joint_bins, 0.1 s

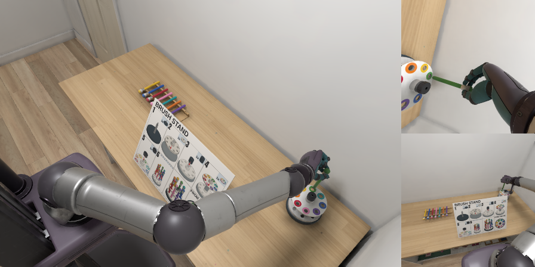R joints 65 73 57 68 0 10 -131, 724 -371 1035, 62 -54 -56, 66 75 0, 11, tips 15 33 124, 23 58 125, 6 59 125, -10 43 56, -22 42 51. Torso joints 781. Base. Camera 114 -480 1836, 39 48 -79, 78 -63 0

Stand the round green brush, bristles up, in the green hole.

128 129 128 128 128 128 128 0 128 128 128 128 128 128 128 128 128 128 128 128 128 128 128 128 128 128 128
